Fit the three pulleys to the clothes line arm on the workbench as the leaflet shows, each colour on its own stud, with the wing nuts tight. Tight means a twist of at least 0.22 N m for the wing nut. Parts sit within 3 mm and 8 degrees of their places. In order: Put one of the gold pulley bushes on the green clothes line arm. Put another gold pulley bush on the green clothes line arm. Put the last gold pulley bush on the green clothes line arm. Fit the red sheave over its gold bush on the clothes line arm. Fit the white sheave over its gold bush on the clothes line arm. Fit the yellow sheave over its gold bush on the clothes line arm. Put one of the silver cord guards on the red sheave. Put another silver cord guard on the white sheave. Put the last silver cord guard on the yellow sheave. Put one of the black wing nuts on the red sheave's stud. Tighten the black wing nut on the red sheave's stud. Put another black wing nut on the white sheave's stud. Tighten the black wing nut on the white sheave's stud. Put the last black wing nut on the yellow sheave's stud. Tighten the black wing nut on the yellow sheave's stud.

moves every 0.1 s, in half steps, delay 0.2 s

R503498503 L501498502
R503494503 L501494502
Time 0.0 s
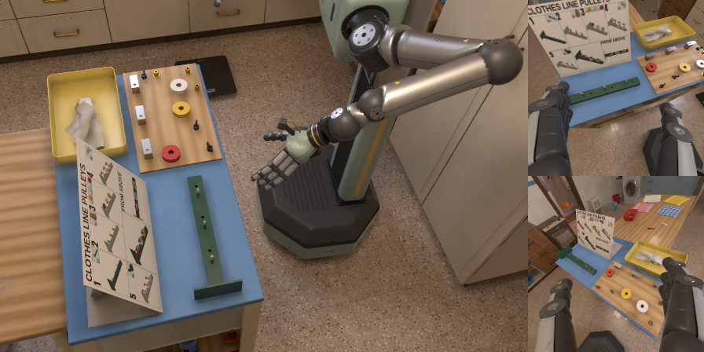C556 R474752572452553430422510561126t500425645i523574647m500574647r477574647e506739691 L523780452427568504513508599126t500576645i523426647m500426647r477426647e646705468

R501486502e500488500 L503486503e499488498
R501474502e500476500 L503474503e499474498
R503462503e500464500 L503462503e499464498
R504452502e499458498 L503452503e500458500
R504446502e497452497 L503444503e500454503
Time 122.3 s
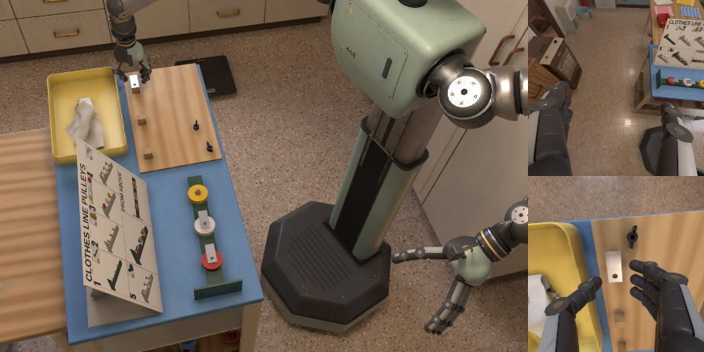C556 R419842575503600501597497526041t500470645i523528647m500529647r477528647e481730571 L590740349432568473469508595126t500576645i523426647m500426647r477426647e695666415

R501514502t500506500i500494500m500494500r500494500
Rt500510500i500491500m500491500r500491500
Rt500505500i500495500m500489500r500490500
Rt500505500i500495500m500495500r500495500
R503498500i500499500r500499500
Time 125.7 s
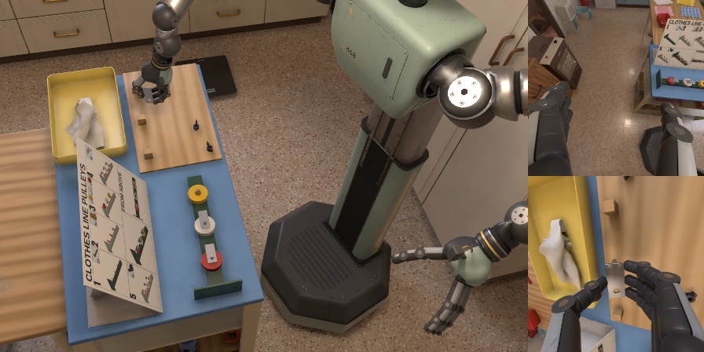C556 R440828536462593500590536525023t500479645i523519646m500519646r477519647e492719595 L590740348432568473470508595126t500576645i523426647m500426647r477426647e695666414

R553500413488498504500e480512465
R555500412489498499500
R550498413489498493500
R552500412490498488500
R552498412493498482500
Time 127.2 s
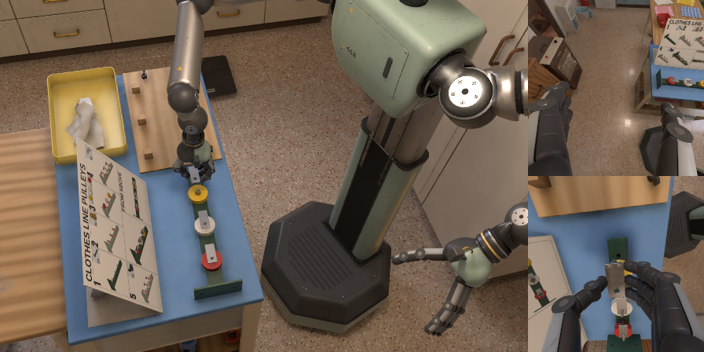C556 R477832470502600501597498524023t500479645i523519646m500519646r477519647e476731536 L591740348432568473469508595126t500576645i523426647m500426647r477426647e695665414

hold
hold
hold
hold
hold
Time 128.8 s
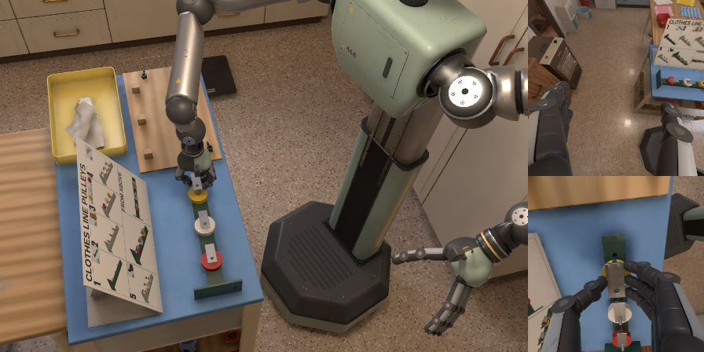C556 R477837470502600501597498523023t500479645i523519646m500519646r477519647e476733537 L591740348432568473470508595126t500576645i523426647m500426647r477426647e695665414

R500518503
R501518502
R500518503i500497499
R501514504t500503499i500499500m500499500r500498500
R503508503t500499500i500501500m500501500r500501500
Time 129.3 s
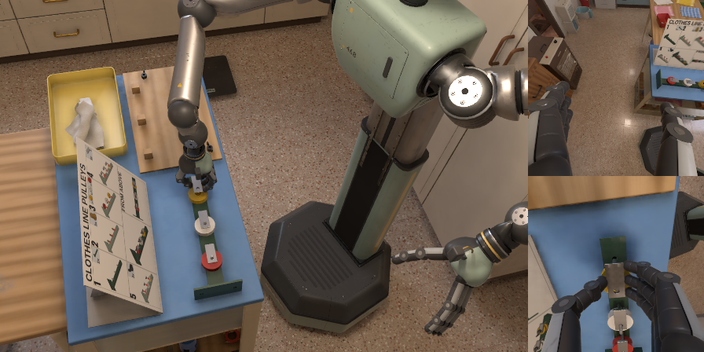C556 R477842471501600501597499523023t500479645i523519646m500519646r477519647e477736536 L591740348432568473469508595126t500576645i523426647m500426647r477426647e695665414

hold
Rt500499500i500501500m500501500r500501500
Rt500499500i500501500m500501500r500501500
Rt500498500i500502500m500502500r500502500
Rt500494500i500505500m500505500r500506500
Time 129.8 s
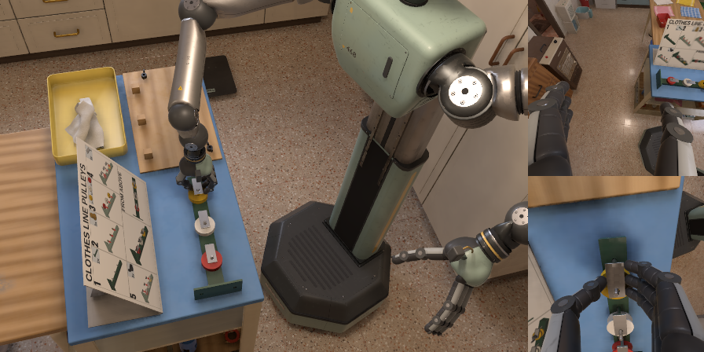C556 R477843471501600501597499523025t500478645i523521647m500521646r477520647e477737536 L591740348432568473469508595126t500576645i523426647m500426647r477426647e695665414

Rt500494500i500506500m500506500r500506500
hold
hold
hold
hold
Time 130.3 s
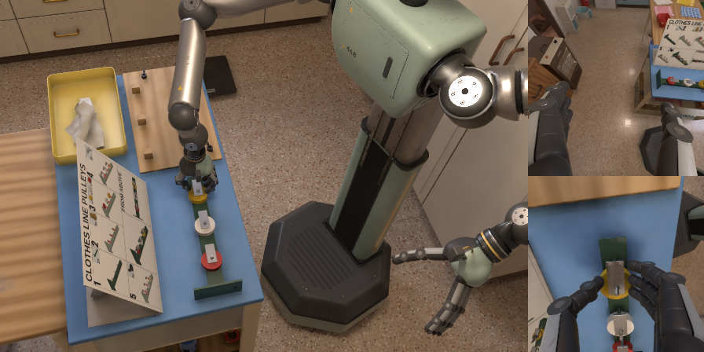C556 R477843471501600501597499523038t500472645i523527647m500527647r477527647e477737536 L591740348432568473470508595126t500576645i523426647m500426647r477426647e695665414

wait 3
R501500504
hold
hold
R500496503
R500480503
R501462504
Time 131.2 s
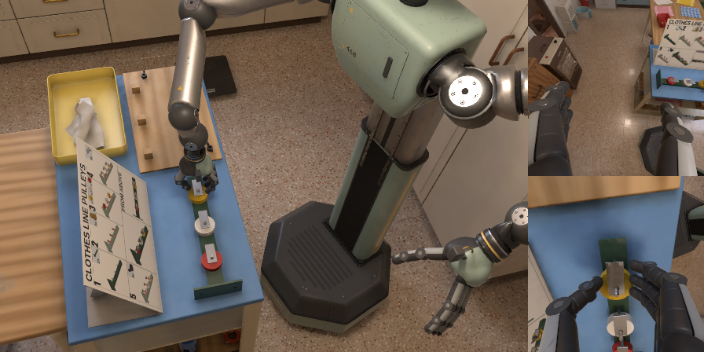C556 R477843471501600501597499523038t500472645i523527647m500527647r477527647e477737536 L591740348432568473470508595126t500576645i523426647m500426647r477426647e695665414

R503442516
R504430533498504501500t500498500i500501500m500501500r500502500
R505450557489522512500i500502500m500502500
R506476580480546524500i500501500m500501500e507488617
R509492591478564523500t500497500i500503500m500503500r500503500e517492620
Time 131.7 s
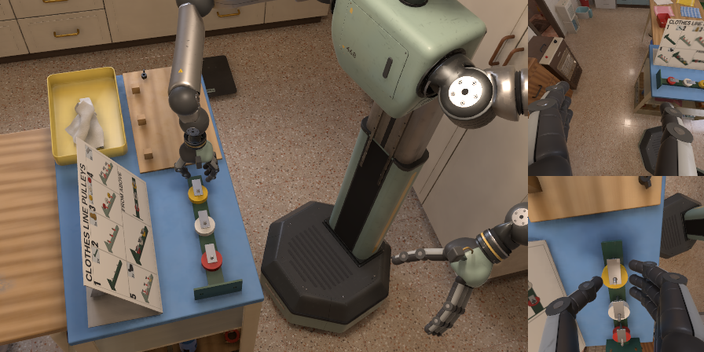C556 R478830477497600497599504516039t500471645i523528647m500528647r477528647e475730548 L591740348432568473470508595126t500576645i523426647m500426647r477426647e695665414

R508496589477574516500t500499500i500501500m500501500r500501500
R507502585482578507500t500497500i500503500m500503500r500503500
R505504576487580497500t500499500i500501500m500501500r500501500
R504508569493580485500t500497500i500503500m500503500r500503500
R501514558498576476500t500497500
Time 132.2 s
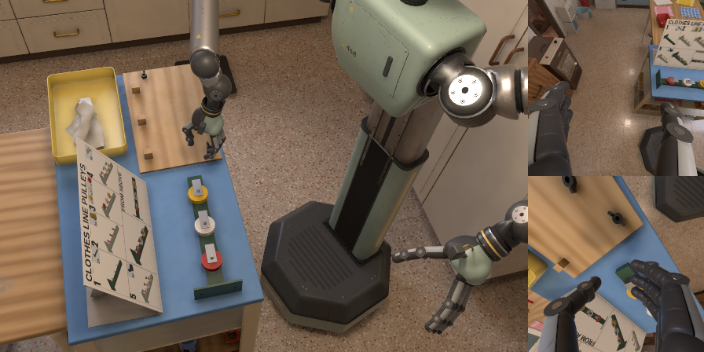C556 R480830502480598491581512443045t500468645i523530647m500530647r477531647e482729575 L591740348432568473470508595126t500576645i523426647m500426647r477426647e695665414

R500528544506570469500
R499540527508556468500
R500542510506532479500i500501500m500501500
R500534503
R501520502
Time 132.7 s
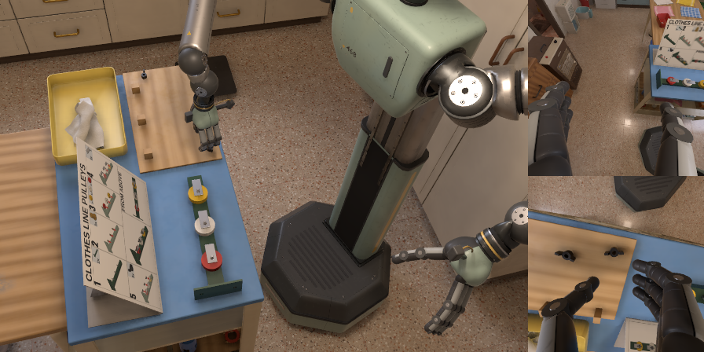C556 R480838510500600500546501411049t500466645i523532647m500532647r477532647e483732575 L590740348432568473470508595126t500576645i523426647m500426647r477426647e695665414

hold
hold
hold
hold
hold
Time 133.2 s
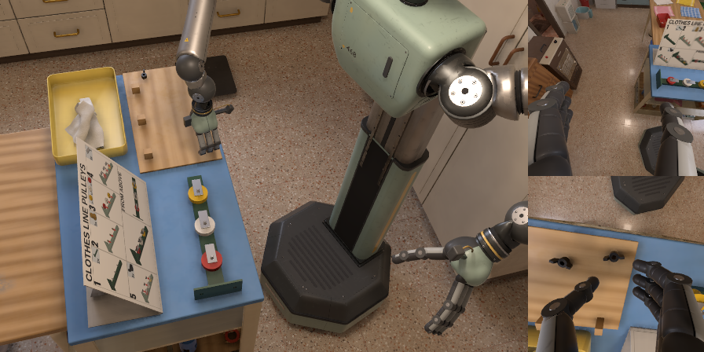C556 R480840510500600501546501411049t500466645i523533647m500533647r477532647e483733574 L591740348432568473470508595126t500576645i523426647m500426647r477426647e695665414

hold
R500498500
hold
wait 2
R512508508
R521518514500498500500
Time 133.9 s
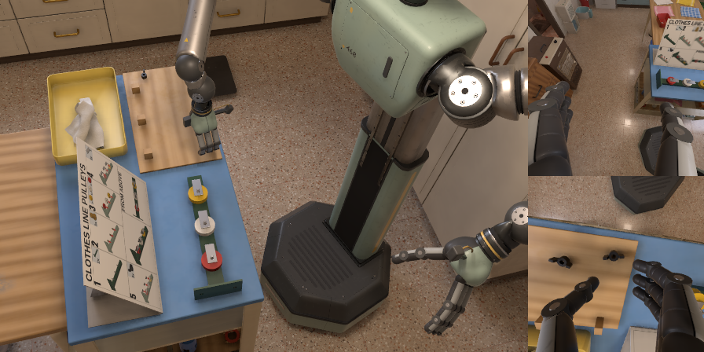C556 R480840509500600501546501411049t500466645i523533647m500533647r477532647e483733574 L591740348432568473470508595126t500576645i523426647m500426647r477426647e695665414

R524528517500496500500e504506505
R523532515
R512532508
R507528505t500502500i500498500m500498500r500498500
R501516502t500505500i500495500m500495500r500495500
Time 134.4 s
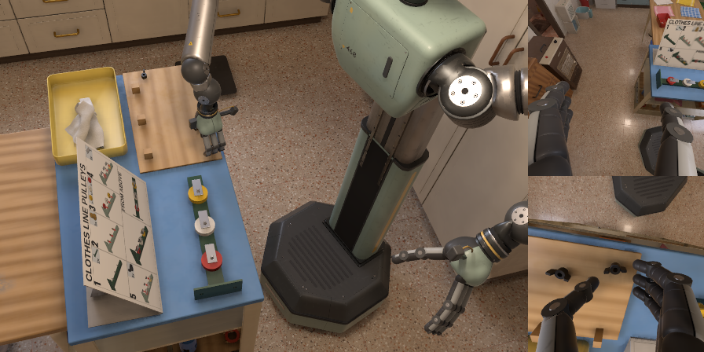C556 R485848513500600501548501412050t500466645i523533647m500533647r477532647e484735575 L591740348432568473470508595126t500576645i523426647m500426647r477426647e695665414

R501506502t500509500
Rt500505500i500495500m500495500r500495500
Rt500505500i500495500m500495500r500495500
Rt500504500i500495500m500495500r500495500
Rt500503500i500499500m500499500r500499500
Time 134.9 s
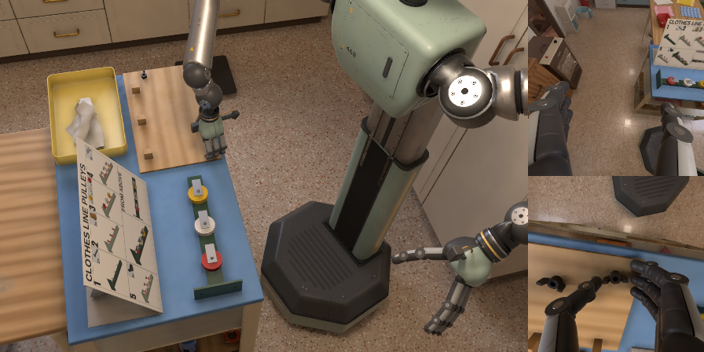C556 R485850513500600501548501412038t500472645i523528647m500528647r477527647e485737575 L591740348432568473470508595126t500576645i523426647m500426647r477426647e695665414

Rt500510497i500496499m500495499r500496499
Rt500518494i500492498m500491498r500492498
Rt500520492i500490497m500488496r500490497
Rt500516494i500493498m500487496r500493498
Rt500512497i500496499m500485497r500496499
